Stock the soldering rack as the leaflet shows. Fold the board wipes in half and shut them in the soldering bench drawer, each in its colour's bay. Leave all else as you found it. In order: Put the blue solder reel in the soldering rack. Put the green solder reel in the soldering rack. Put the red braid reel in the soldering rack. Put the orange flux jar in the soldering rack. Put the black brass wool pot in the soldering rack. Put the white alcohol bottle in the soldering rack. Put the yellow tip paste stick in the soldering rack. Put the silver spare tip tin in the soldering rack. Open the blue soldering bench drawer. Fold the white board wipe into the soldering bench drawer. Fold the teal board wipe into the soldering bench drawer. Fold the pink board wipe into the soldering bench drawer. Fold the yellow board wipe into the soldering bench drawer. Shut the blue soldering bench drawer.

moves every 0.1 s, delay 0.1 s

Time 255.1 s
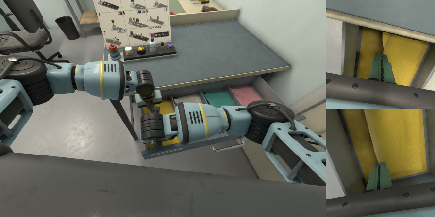C557 R494636298504598519598492519002e569574288 L486636337505599510598493520002e416553307 E506557

R494507499 L494506499
L496504500
L499501500
R500500500
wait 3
L500500501
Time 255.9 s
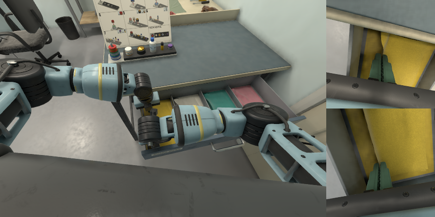C557 R493637298504598519598493519002e568575288 L485637337505599510598493520002e415554306 E506557

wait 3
R500499499500500500518 L500500501500500500518
hold
hold
R500499501 L500499500
R499496500 L499496499
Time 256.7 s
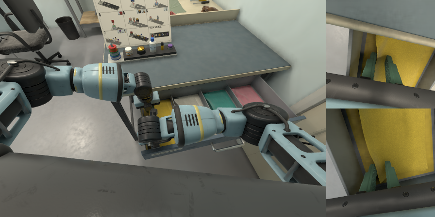C557 R493637297504598519598493519020e568575288 L485637338505599510598493520020e415553306 E506557

R498492500 L498492499
R497490499 L498490499
R497490499 L498489500
R498489500 L497488500
R498486500500500500504 L498486499500500500504e497489501
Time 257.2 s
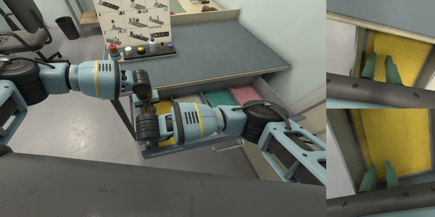C557 R492632297504598519598493519020e567573289 L483631337505599510598493520020e413551306 E506557

R499481500 L499482499
R500475500500499501500 L500476500499500501500
R500470500 L500469500
R500466500499500501500 L501466500500500501500
R500464500499500501500 L500464500500500502500e500479501
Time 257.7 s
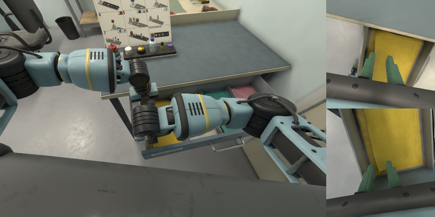C557 R492619297503598519598494520024e567566292 L483619337504599509598494520024e411543306 E506557

R500466500500500501505 L500466499499500502505e499479500
R500471500500500501500e500480506 L500470500e499483500
R499476499e500475507 L499475500500500501496
R499482500500500501497 L499482500
R500488500 L500488500
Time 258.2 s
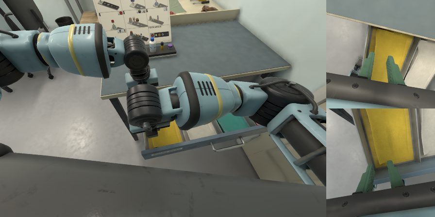C557 R491602297500598518598496520027e568555295 L483602337502600510598496520025e410534306 E506557

R501495500 L501495500
hold
hold
hold
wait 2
R503500500499502500500
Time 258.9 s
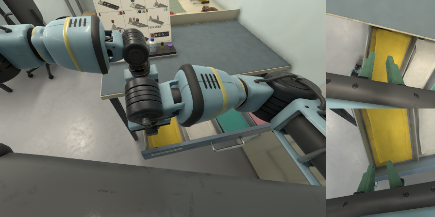C557 R492601297500598518598496519026e568555295 L483601337502600509598496520025e410533306 E506557

R508500500499504500500
R514500499499507501500
R518500498499511502500e519495499
R523500498499514502500e524489499
R528500499499515502500e528493496
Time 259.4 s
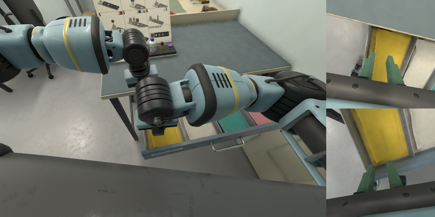C557 R500601296501599517600499504026e576553294 L483601337502600509598496520025e410533306 E506557

R530500499499516503500
R530501498499517503500
R530501497498517502500
R530500497498516502500
R530499498499516503500
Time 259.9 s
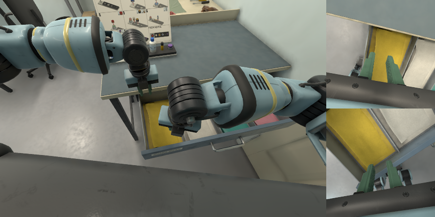C557 R518601295500599514595504470026e593555289 L483601337502600509598496520025e411534306 E506557

R530500499499517503500
R530501499498517502500
R529501498498517502500
R530501497499517502500
R530501497499516503500
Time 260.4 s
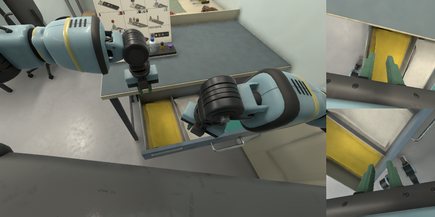C557 R532602294499599512583507444026e609556280 L483601337502600509598496520025e410534306 E506557

R530502497499516503500
R529503496498517502500
R530504495498517502500
R532505494499517502500
R533507493499517501500
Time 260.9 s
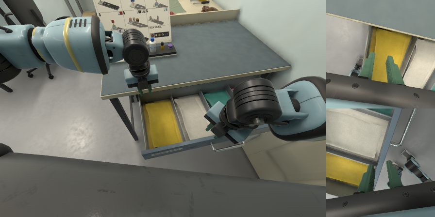C557 R549603291498599510560509421026e624557266 L483601337502600509598496520025e411534306 E506557

R532507492499516501504
R532508491500516501500
R532508490500517501497
R531508490499517501500e521491466
R529508491499516501500
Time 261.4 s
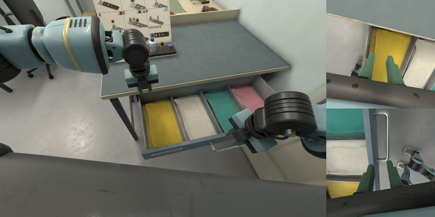C557 R566607286499600509533509406027e636554247 L483601337502600509598496520025e410534306 E506557

R522512493499512501500
R514517496499507501500
R507522500500503500500
R502524501
R500521502500500500500
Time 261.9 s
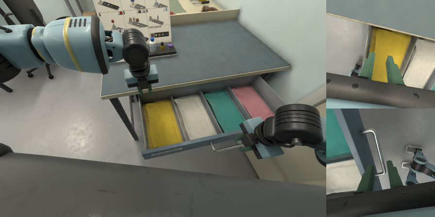C557 R573617284499600509521509403027e639555239 L483601337502600509598496520025e410533306 E506557

R500516502
R500509501
hold
hold
hold
R500505500
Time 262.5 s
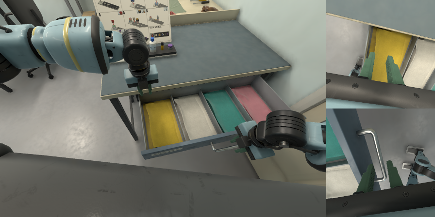C557 R573621285499600509521509403027e639557240 L483601337502600509598496520025e410533306 E506557

R500511501
R499515501
R499516502
R500517502
R500516501
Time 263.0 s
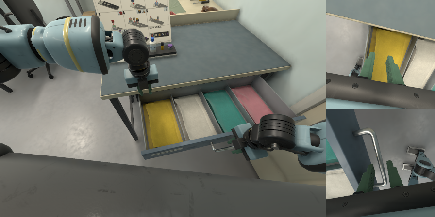C557 R573629286499600509520509402027e637560240 L483601337502600509598496520025e410533306 E506557

R500514500
R500512501
hold
R500502500
hold
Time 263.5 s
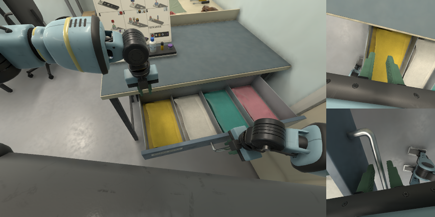C557 R573634286499600509521509403027e637563240 L483601337502600509598496520025e410533306 E506557

R500500500500500500495
hold
R500500500500500500495
hold
R500500500500500500495
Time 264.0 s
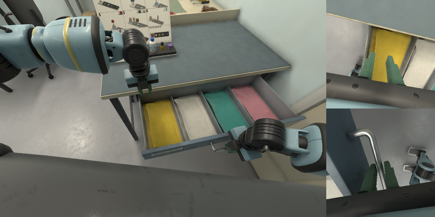C557 R573634286499600509521509403013e637563240 L483601337502600509598496520025e410533306 E506557

hold
R500500500500500500497
hold
R500500499500500500497
R500500499500501500497
R500500499500501500497
R500500499500500500505
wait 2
R499500506501501500500
R497500513503501501500e497499507
R495500522505501501500
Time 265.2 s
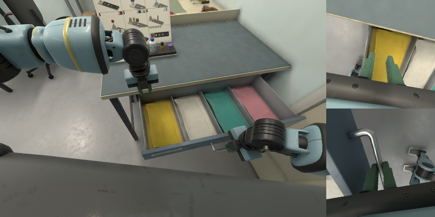C557 R573634287498600509521509403012e636563242 L483601337502600509598496520025e410533306 E506557

R494500526506501501500
R494499528507501501500
R494499527507501501500
R494499527507501502500
R494499526507501502500
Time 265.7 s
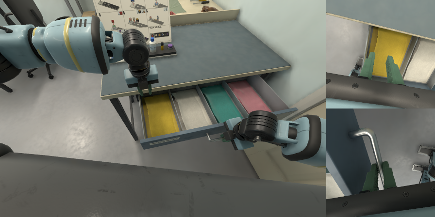C557 R570634302496598521520521404012e633565247 L483601337502600509598496520025e410534306 E506557

R494499525507501501500
R494499525507501501500
R494499525507501501500
R494499526506501501500
R494499526506501501500
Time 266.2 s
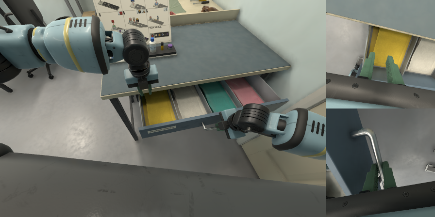C557 R567634314494595531520531407012e630567252 L483601337502600509598496520025e410534306 E506557

R494499526507500502500
R494499525506500502500e494501510
R495499525506501501500
R495499525506501501500
R495499525505501501500
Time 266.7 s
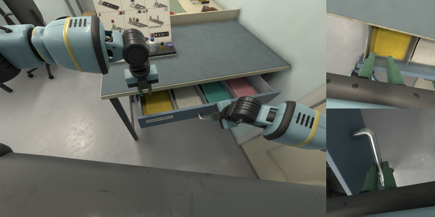C557 R564634327492591540519541411012e626569257 L483601337502600509598496520025e410533306 E506557

R494499525505501501500
R494499526505500501500
R494499525505500501500
R494498524505500501500
R495498524505501501500
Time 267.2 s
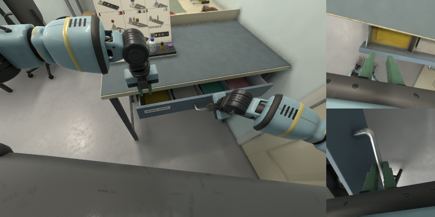C557 R561634342490587548518549415012e620571263 L483601337502600509598496520025e410533306 E506557

R495498525505501502500
R495498525505500501500
R495498524505500501500
R496498521505501501500
R497498516
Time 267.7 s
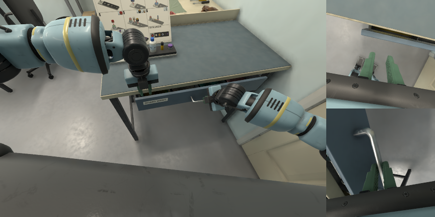C557 R559633354489583554518555419012e615573268 L483601337502600509598496520025e410533306 E506557

R498498511502501500500
R498498509
R498498508
R498498508
R498498507
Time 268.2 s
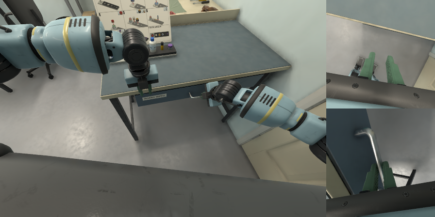C557 R558633359489582556517557419012e611573270 L483601337502600509598496520025e410533306 E506557

R498498507
hold
R499498503
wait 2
R500498502501500501515
R500498501
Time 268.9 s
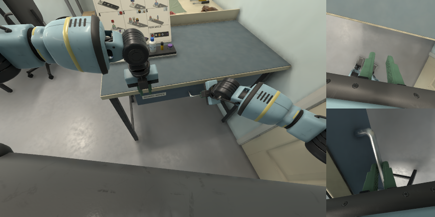C557 R557633361489583555517556419012e610573271 L483601337502600509598496520025e410533306 E506557

hold
hold
R500502499
hold
hold
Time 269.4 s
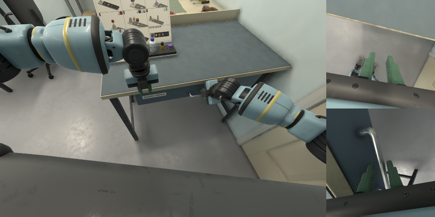C557 R557633361488582556517557420027e611573271 L483601337502600509598496520025e410533306 E506557

hold
hold
R501495496
R502490493
R503484490e511490496
R504480487
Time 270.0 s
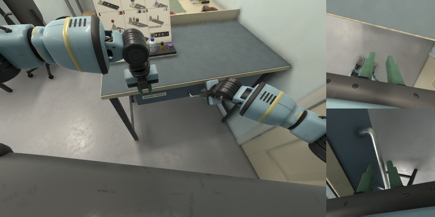C557 R558630359488582556517557420027e614571270 L483601337502600509598496520025e410533306 E506557

R504478485
R503479484500500499506 L499500499500500500507
R502480483499498498500 L497499495500501500500
R501482482497495497517 L493497490500502501523
R501484479495492496500 L487494482500503501500
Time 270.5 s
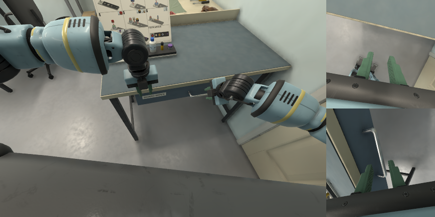C557 R559619350489583555520556420040e620565266 L482601335502600509598496519039e409533306 E506557

R501485476493490494519 L482492475500504501520
R500484474492488492500 L480492471499504501500
R500484473492487492519 L479492470499504501520e477492488
R501485472492487492500 L479492470499504502500
R502485472492487492518 L480492471499505502517
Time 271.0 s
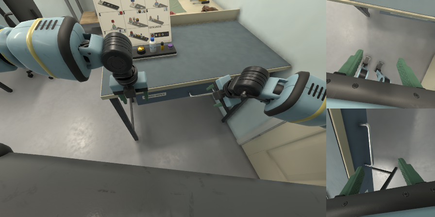C557 R559610337489590542542542420083e625558264 L472596322501600509599498512084e396530300 E506557

R501485474492488492500 L482493472499505502500
R501486478492489493509 L484493475500504501509
R501488482494491494500 L486494480500503501500
R501491485495493496504 L488496484499502501504
R500495489496495497500 L492497488499502501500
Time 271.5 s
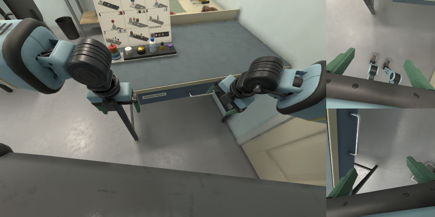C557 R560603325494596529562526426110e626552264 L463593308499600509600501504110e387529294 E506557

R500496494498497498500 L495498493
R500498497499498499500 L497499497
hold
hold
hold
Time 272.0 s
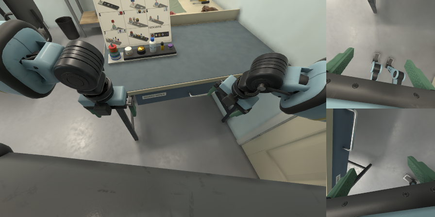C557 R560602322495597526566522428110e626552264 L461592306498600508600501503110e386529293 E506557

hold
hold
hold
hold
hold
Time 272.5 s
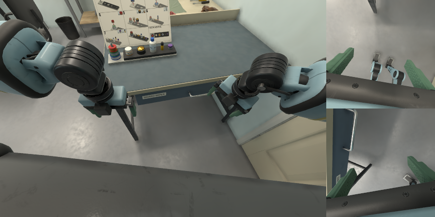C557 R560602322495597526566522428110e626552264 L461592306498600508600501503110e386529293 E506557

hold
hold
hold
hold
hold
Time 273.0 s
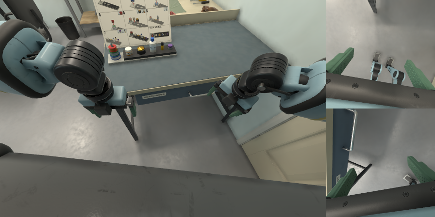C557 R560602322495597526566522428110e626552264 L461592306498600508600501503110e386529293 E506557

done
